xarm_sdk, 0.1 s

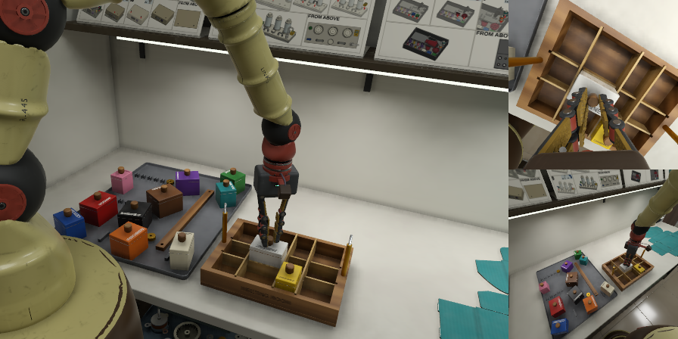R 558 -38 975, 0 0 -100, 84 -55 0, 18. Base. Camera -55 -549 1545, 65 61 -45, 71 -70 6
arm.set_servo_cartesian([557.7, -38.4, 974.8, -179.9, -0.2, 56.8])
arm.set_gripper_position(117)
base.move(0.0, 0.0, 0.0)

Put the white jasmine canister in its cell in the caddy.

arm.set_servo_cartesian([558.1, -38.6, 968.3, -179.9, -0.2, 56.8])
arm.set_gripper_position(1)
